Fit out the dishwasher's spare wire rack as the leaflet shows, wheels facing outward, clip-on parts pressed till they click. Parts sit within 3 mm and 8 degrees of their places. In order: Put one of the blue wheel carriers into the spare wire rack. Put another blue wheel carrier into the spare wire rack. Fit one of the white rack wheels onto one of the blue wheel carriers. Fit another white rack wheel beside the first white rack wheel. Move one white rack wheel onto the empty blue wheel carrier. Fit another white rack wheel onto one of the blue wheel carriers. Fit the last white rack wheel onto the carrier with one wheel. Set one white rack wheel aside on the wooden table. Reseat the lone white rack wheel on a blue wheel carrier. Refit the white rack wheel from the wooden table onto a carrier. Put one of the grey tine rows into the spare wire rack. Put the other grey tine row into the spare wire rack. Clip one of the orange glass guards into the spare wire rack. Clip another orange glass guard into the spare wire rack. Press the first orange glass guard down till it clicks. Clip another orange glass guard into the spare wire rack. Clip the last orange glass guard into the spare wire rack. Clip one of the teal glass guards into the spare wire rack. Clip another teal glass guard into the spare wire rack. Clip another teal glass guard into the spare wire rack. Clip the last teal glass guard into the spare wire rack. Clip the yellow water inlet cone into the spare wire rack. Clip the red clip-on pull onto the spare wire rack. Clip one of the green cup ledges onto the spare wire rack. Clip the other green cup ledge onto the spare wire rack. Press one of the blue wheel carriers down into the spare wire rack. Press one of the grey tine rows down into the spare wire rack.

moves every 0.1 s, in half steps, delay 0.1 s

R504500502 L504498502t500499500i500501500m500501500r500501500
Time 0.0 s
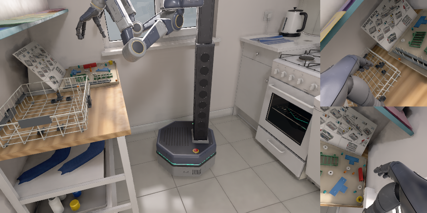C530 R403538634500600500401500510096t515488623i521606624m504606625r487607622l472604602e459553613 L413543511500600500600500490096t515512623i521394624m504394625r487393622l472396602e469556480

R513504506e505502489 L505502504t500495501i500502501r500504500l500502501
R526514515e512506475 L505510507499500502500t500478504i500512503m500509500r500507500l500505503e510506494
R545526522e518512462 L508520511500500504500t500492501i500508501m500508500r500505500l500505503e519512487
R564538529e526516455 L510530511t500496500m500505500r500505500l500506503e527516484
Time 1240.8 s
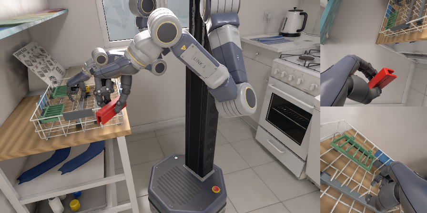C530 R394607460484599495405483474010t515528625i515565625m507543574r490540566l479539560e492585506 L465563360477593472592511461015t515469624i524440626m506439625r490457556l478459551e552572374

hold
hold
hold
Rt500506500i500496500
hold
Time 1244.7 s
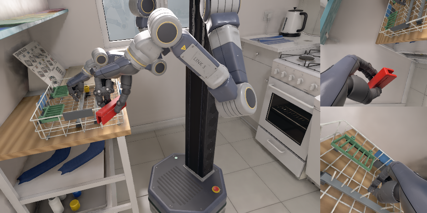C530 R394606460483599495405483474000t509551621i518545623m506545564r490542557l478542552e492585506 L465563360477593472592511461015t515469624i524440626m506439625r490457556l478459551e552572374

Rt511525486i505477485
R503500504t511527483i506475482
Rt511528482i506475481
R505500504
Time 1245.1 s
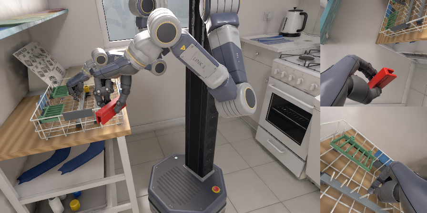C530 R393606460483598495405483474000t509555619i519540620m506546563r490543556l478542551e492585506 L465563360477593472592511461015t515469624i524440626m506439625r490457556l478459551e552572374

hold
hold
R505504503
R506510501
R507514503
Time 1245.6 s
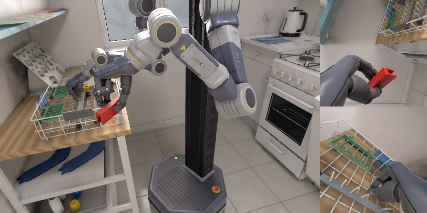C530 R393607460483598495405482474000t509556619i519539620m506546563r490543556l478542551e492585506 L465563360477593472592511461015t515469624i524440626m506439625r490457556l478459551e552572374

R507516503i505477483
R507516503
R508514502
R509510500 Lt502478492i498512496
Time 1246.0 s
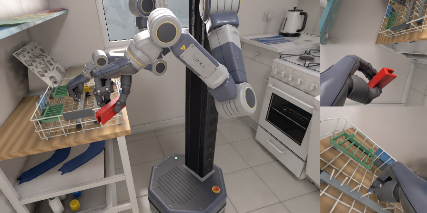C530 R393609461483598495405482474000t509556618i519539620m506547563r490543556l478542551e492585507 L465563360477593472592511461015t515469624i524440626m506439625r490457556l478459551e552572374

hold
hold
Rt511522486i505480486m500499500r500500501l500500501
R508502497t508507496i501494496m500498504r500500503l500500503
R508500497t506481504i497518504m500497508r500498507l501498506
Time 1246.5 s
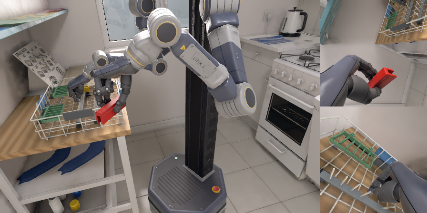C530 R393609461483598495405482474000t509555619i519540620m506547563r490543556l478542551e493585507 L465563360477593472592511461015t515469624i524440626m506439625r490457556l478459551e552572374

R508498497t505474505i496525505m500498510r500497508l501498507
R507496499m500499507r500498506
Rm500500504r500499503l501499503
Rt503492502r500500502l500500501
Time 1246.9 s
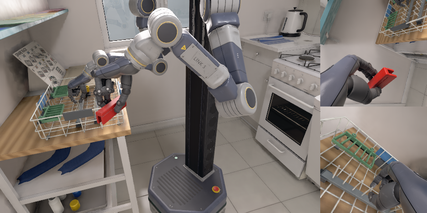C530 R394609461484599495405483474005t513533623i516562625m506544573r490540565l479540559e493585507 L465563360477593472592511461015t515469624i524440626m506439625r490457556l478459551e552572374

R499498502l500500501
hold
Rt501500500
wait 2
R501490503
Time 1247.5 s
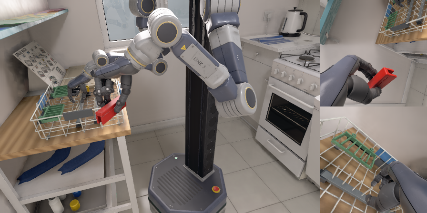C530 R394609461484599495405483474011t515528624i515565625m506544574r490540566l479539560e493585507 L465563360477593472592511461015t515469624i524440626m506439625r490457556l478459551e552572374

R501480503
R499472506500500496500
R497472512503500490500
R490474520505500485500
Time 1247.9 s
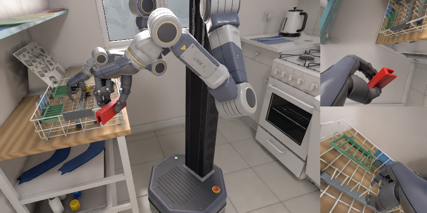C530 R394605461485599495405484474011t515528624i515565625m506544574r490540566l479539560e491586506 L465563360477593472592511461015t515469624i524440626m506439625r490457556l478459551e552572374

R487478527505500480500
R490484526504500482500
R494488517504500487500
R498492508
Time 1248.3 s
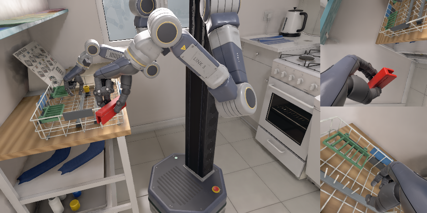C530 R392601466497600499404497473011t515528624i515565625m506544574r490540566l479539560e482586500 L465563360477593472592511461015t515469624i524440626m506439625r490457556l478459551e552572374

R501496503501500498500
R503498504
hold
hold
